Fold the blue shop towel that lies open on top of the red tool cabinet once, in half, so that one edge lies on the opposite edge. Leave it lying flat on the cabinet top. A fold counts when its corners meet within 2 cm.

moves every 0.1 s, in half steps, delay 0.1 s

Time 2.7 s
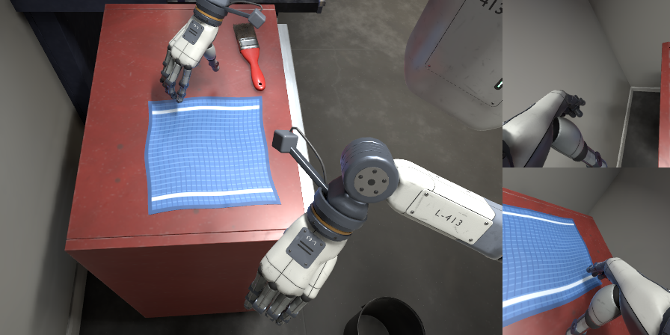C561 R478667396499600500434499425096t515488623i521606624m504606625r487607622l472604602e522568446 L517644286500600500566500575085t515512623i518395624m504429617r487421620l473411608e598607284

Lr502512466l503524457
Lm501503492r501501488
Lm500500494l500499491
Lm500500496r500500498l500499497
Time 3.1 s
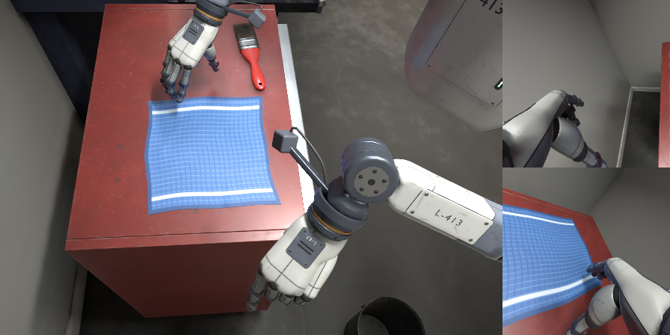C561 R478667396499600500434499425096t515488623i521606624m504606625r487607622l472604602e522568446 L517644286500600500566500575071t515512623i515395624m506457578r490460570l479462563e598607284

Lr500500498l500499497
Lr500500496
Rm500497500 Lr500500498
Ri498500500m500480498r500487501l500497502 Lr500500498
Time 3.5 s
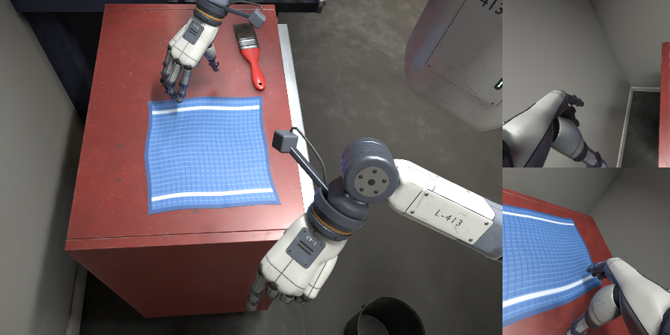C561 R478667396499600500434499425096t515488623i521606624m504606625r487607622l472604602e522568446 L517644286500600500566500575071t515512623i515395624m506457575r490460568l478461560e598607284

Ri496500500m501453483r500460494l502476507
Ri495500500m502444459r502439468l506444494
Rm502460454r503448451l507439465
Ri498500500m501483466r502474452l505461454
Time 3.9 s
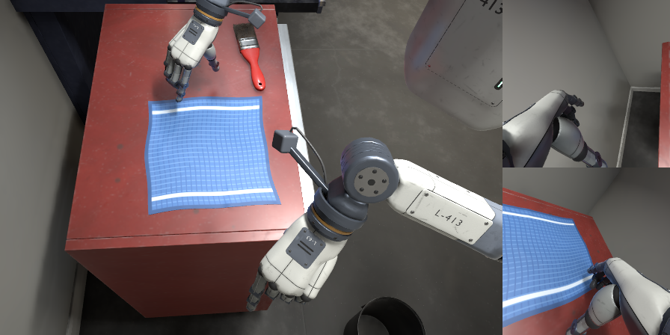C561 R478667396499600500434499425080t515488623i518606624m505560608r487566614l474577609e522568446 L517644286500600500566500575071t515512623i515395624m506457575r490460566l478461559e598607284

Rr501495473l502489464
Rl500500488
Rr500500498l501500497
Rr500500499l501500498
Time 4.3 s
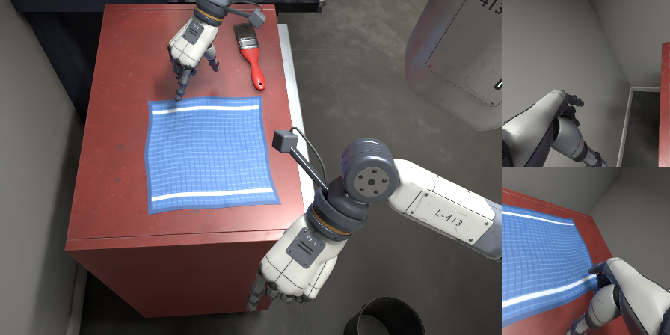C561 R478667396499600500434499425072t515488623i516605624m506543575r490540567l479538563e522568446 L517644286500600500566500575071t515512623i515395624m506457575r490460566l478461559e598607284

hold
R500500498t500509501i499491501l500501497 L500502502500504500500t500491502i500515502
R498500490t500512501i499489501 L501502506500514500500t500488502i500517502
R496502482t500513501i500487501 L501504512500526500500t500488501i500515501
R492502473t500512500i500487500 L500506520500534500500t500489500i500511500
